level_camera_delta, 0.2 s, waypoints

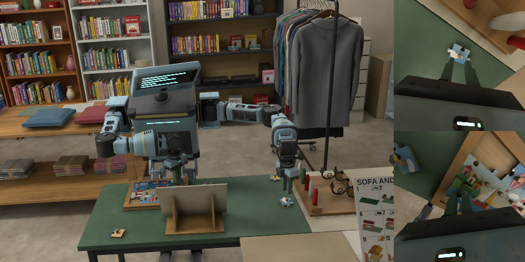R -150 896 1594, 0 100 1, -67 1 -74, 11. L 344 891 1441, 1 100 0, 35 0 -94, 26. Base. Camera 962, -2 38 93, 100 6 0

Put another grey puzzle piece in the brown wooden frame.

R500504500500500500489 L499509500500501500500 B500500500
